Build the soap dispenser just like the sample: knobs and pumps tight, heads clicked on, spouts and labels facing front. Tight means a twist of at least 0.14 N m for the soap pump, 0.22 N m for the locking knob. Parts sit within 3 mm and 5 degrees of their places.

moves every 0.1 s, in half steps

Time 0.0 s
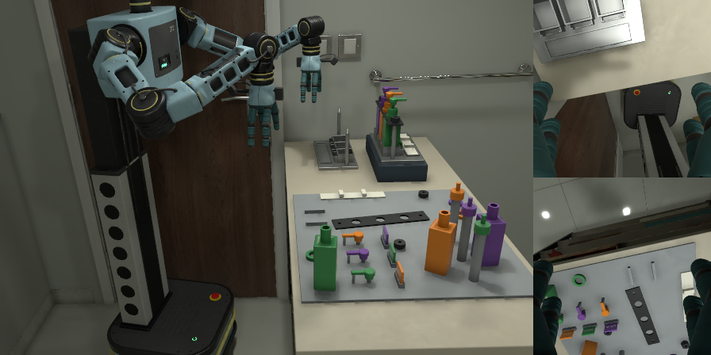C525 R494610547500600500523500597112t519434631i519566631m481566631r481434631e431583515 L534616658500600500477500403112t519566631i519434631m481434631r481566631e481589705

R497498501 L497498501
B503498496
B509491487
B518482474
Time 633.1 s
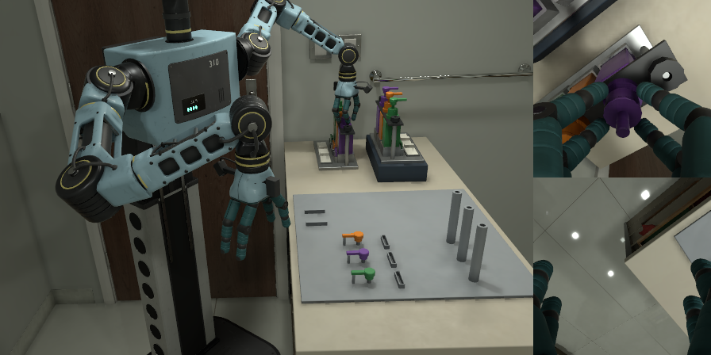C525 R491620441500600500563500578112t519434631i519566631m481566631r481434631e420594440 L565639658500600500448500414023t519520631i519481631m481481631r481519631e500543657

L497498501500360500500
L497498501500360500500
L497498501501360498500
L496498500500360500500
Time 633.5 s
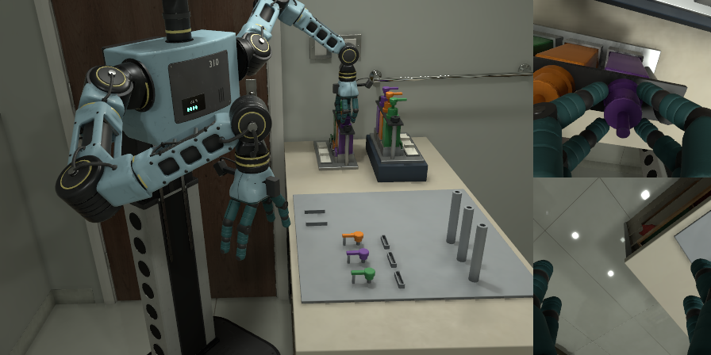C525 R491620441500600500563500578112t519434631i519566631m481566631r481434631e420594440 L565639658500600500527500404023t519520631i519481631m481481631r481519631e502539655

L496498499500370500500
L496498499500384500500
L498498499502416501500
L498498499500452500500
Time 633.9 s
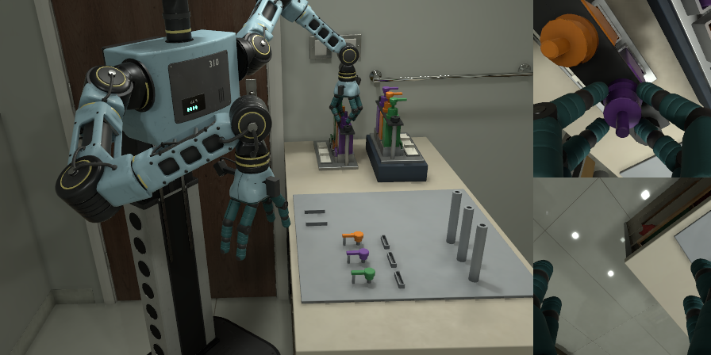C525 R491620441500600500563500578112t519434631i519566631m481566631r481434631e420594440 L564639658500600500582500443023t519520631i519481631m481481631r481519631e505536652

L498498499500480500500
hold
hold
hold
Lt500494500i500505500m500505500r500495500
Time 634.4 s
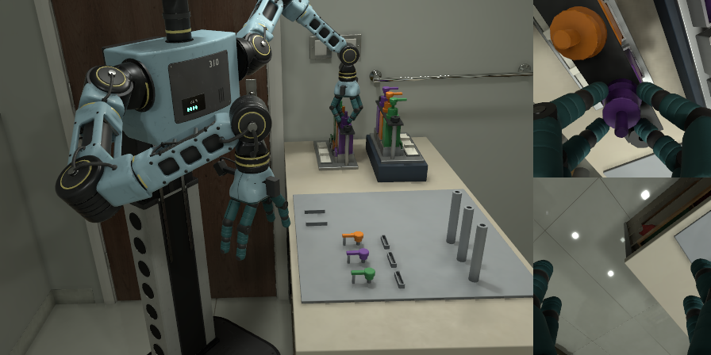C525 R491620441500600500563500578112t519434631i519566631m481566631r481434631e420594440 L564639658500600500587500451023t519520631i519481631m481481631r481519631e506535652

hold
Lt500494500i500505500m500505500r500495500
Lt500494500i500505500m500505500r500495500
Lt500494500i500505500m500506500r500497500
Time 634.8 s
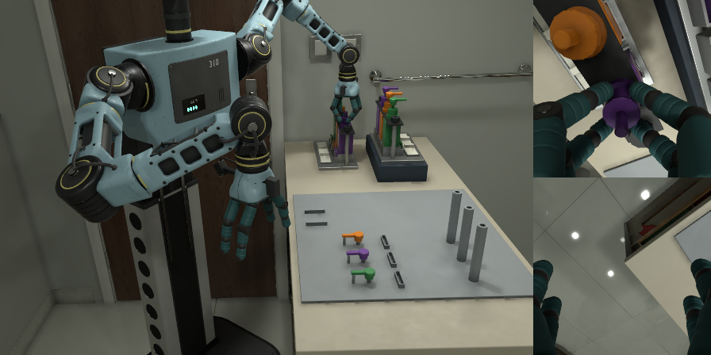C525 R491620441500600500563500578112t519434631i519566631m481566631r481434631e420594440 L564639658500600500587500451011t519513632i519485631m481485631r481515632e506535652

Lt500496500i500501500m500500499r500499500
Lt500496498i500507497m500507497r500492497
Lt500493495i500512494m500513494r500486494
L496498500t500493496
Li500510496r500489495
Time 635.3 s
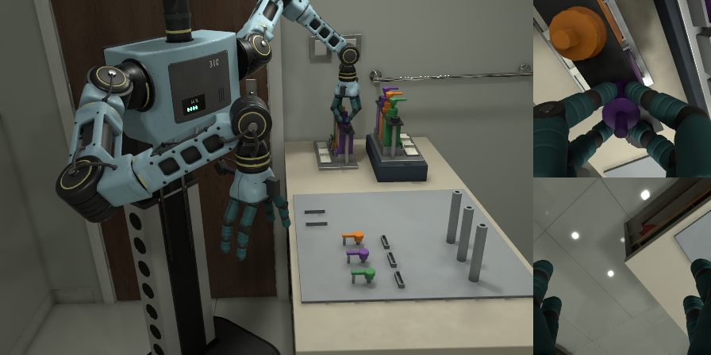C525 R491620441500600500563500578112t519434631i519566631m481566631r481434631e420594440 L564639658500600500587500451005t519509630i519489630m481488631r481512631e506535652

hold
hold
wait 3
L498494499
hold
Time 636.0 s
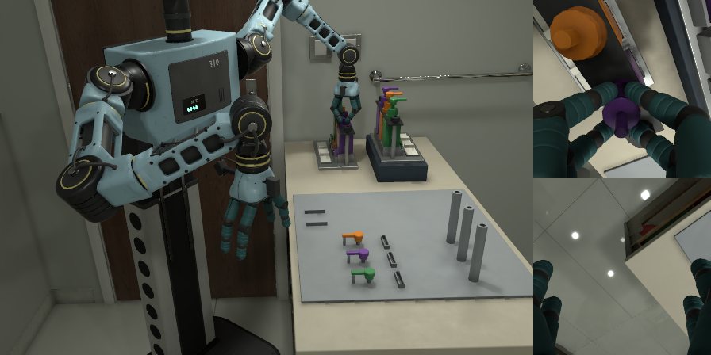C525 R491620441500600500563500578112t519434631i519566631m481566631r481434631e420594440 L564639658500600500587500451005t519509630i519488630m481488630r481512630e506535652

hold
hold
L496496500500512500500
L496496500500530500500i500511496m500512496r500489496
L497496501500556500500t499494497m500512495r500488495
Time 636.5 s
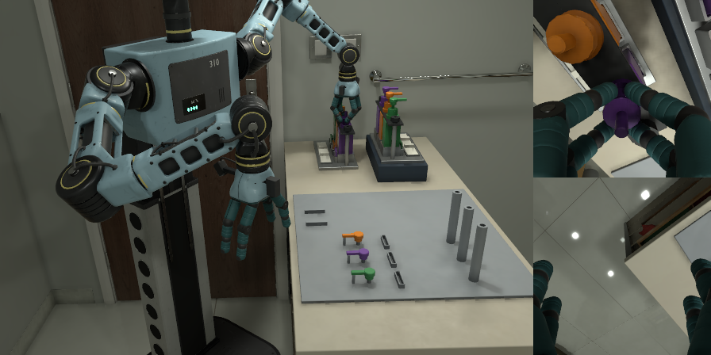C525 R491620441500600500563500578112t519434631i519566631m481566631r481434631e420594440 L564639658499600500582500442004t519509630i519489630m481489630r481512631e505536652

L498498499501576498500
L498498499501596498500
L496498499501612498500t499493498i500511495r500487495
L496498499500622500500t499492497i500513494m500513494r500486494
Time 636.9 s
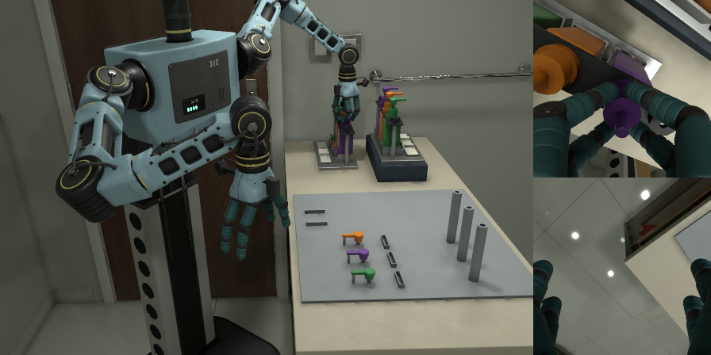C525 R491620441500600500563500578112t519434631i519566631m481566631r481434631e420594440 L565639658500600500538500407004t519509630i519489630m481489630r481511631e503538654

L496498499500626500500t499491497m500514494r500485493
L498500499500628500500
L497500501500628500500
L497500501500628500500
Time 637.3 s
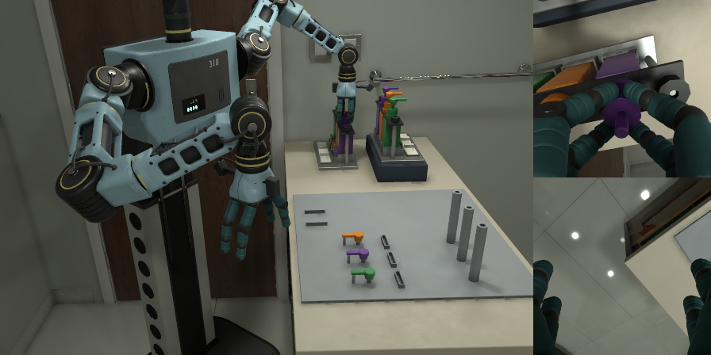C525 R491620441500600500563500578112t519434631i519566631m481566631r481434631e420594440 L565639658500600500465500406003t519509630i519489630m481489630r481511630e501541657

L497500501500628500500
L497500501500628500500
L497500501500628500500
L498500499500628500500
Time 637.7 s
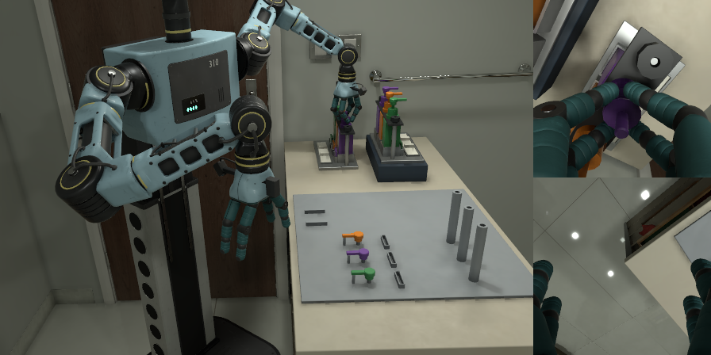C525 R491620441500600500563500578112t519434631i519566631m481566631r481434631e420594440 L565639658500600500411500455003t519509630i519490630m481489630r481511630e499544658

L498500499500628500500
L498500499500628500500
L498500499500628500500
L497500501500630500500
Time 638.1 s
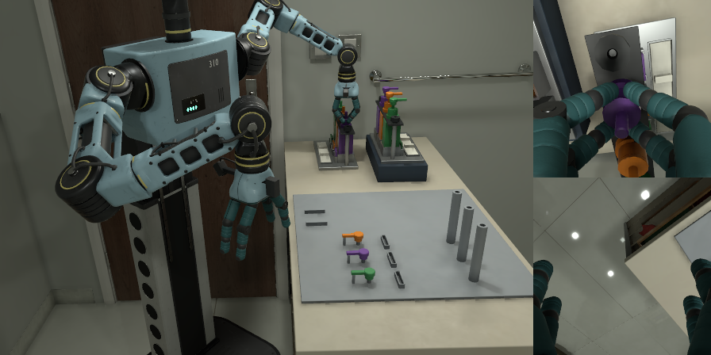C525 R491620441500600500563500578112t519434631i519566631m481566631r481434631e420594440 L565639658500600500402500519003t519509630i519490630m481489630r481511630e497547659

L497500501500630500500
L497500501500628500500
L497500501500628500500i501514494m501514494r501485494
L497500501500628500500
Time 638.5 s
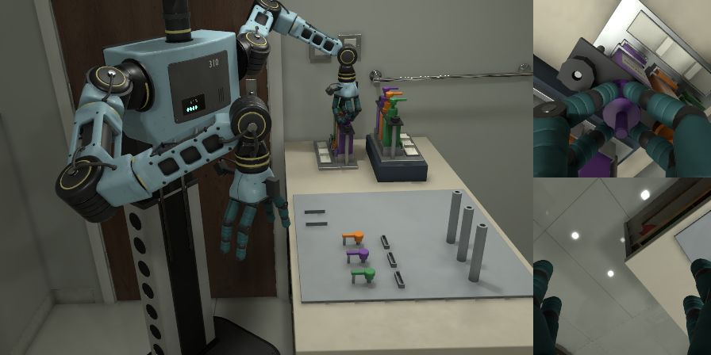C525 R491620441500600500563500578112t519434631i519566631m481566631r481434631e420594440 L564639658500600499441500581003t519508630i519489630m481489630r481511630e496549660

L498500499500628500500
L498500499500628500500
L497500501500628500500
L497500501500628500500
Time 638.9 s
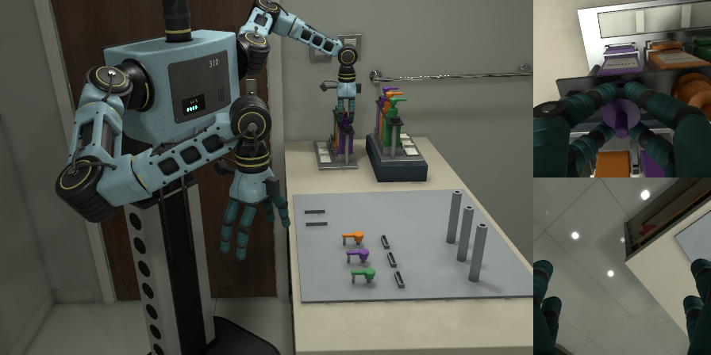C525 R491620441500600500563500578112t519434631i519566631m481566631r481434631e420594440 L564639658499600499522501598003t519508630i519489630m481489630r481511630e495551661

L498500499501628498500
L498500499501628498500
L497500501501628498500i501514493m501514493r501486493
L497500501500614500500i501514493m501514493r501486493
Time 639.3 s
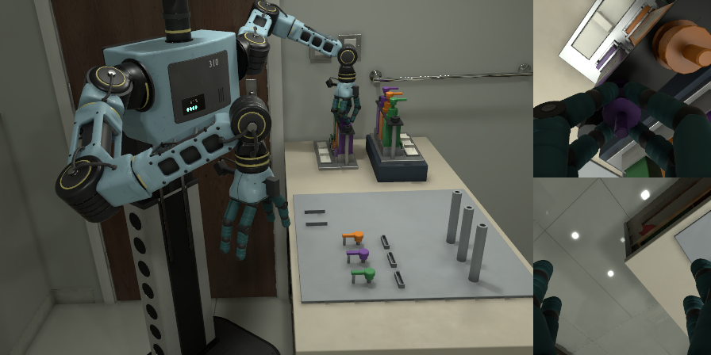C525 R491620441500600500563500578112t519434631i519566631m481566631r481434631e420594440 L564640658500600500582500557003t519508630i519490630m481489630r481511630e495553661

L497498501500592500500i501514493m501514493r501486493
L498498499500562500500i501513494m501514494r501486494
Li501513494m501514494r501486494
Li501513494m501514494r501486494
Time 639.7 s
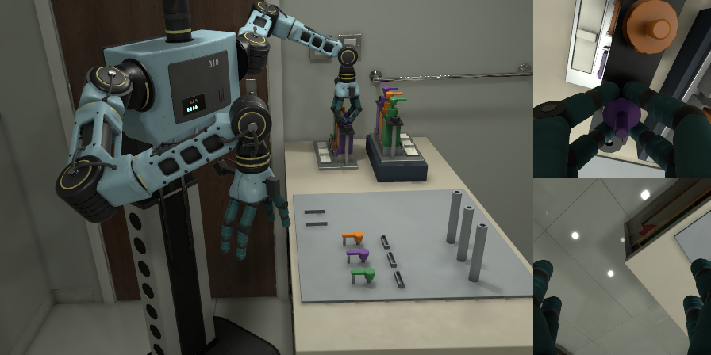C525 R491620441500600500563500578112t519434631i519566631m481566631r481434631e420594440 L564640658500600500597500525002t519508630i519490630m481489630r481511630e495554662

Li501513494m501514493r501486493
Li501513494m501514493r501486493
Li501513494m501514493r501486493
Lt499495498i501509496m501510496r501490496
Lt500498499i500503499m500503499r500497499
Lt500501500i500499500m500499500r500501500
Lt500503500i500497500m500497500r500503500
Lt500507500i500495500m500495500r500505500
Lt499510500i500492500m500492500r500508500
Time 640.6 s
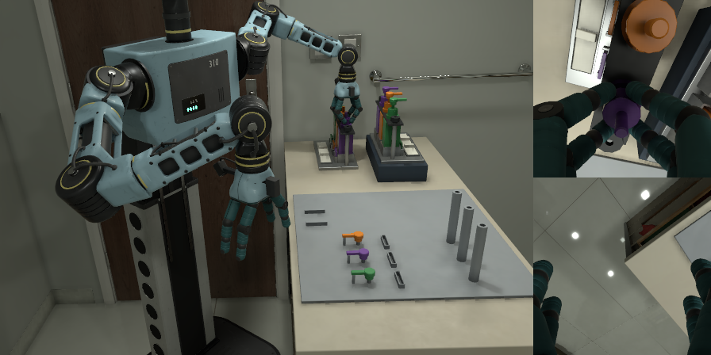C525 R491620441500600500563500578112t519434631i519566631m481566631r481434631e420594440 L564640658500600500597500525009t520512631i519487630m481486631r481513631e495554662

Lt499510500i500491500m500491500r500509500
Lt499505500i500492500r500505500
L496498499500496500500t500501500i500499500m500499500r500501500
L497496501500484500500
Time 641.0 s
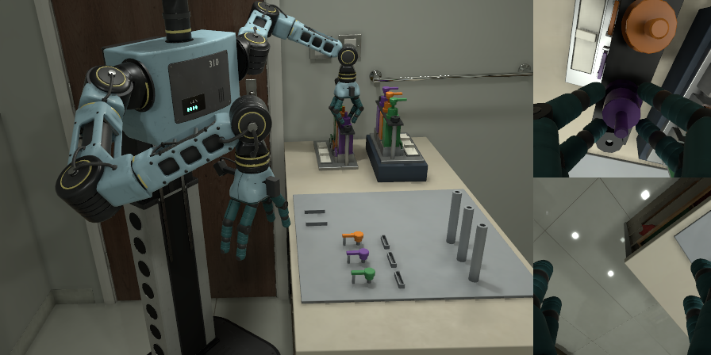C525 R491620441500600500563500578112t519434631i519566631m481566631r481434631e420594440 L564640658500600500597500525026t519520631i519478630m481479631r481521631e495554662

L497492501500466500500m500502500
L497494501500444500500
L497496501500426500500i500501501
L496498499500412500500
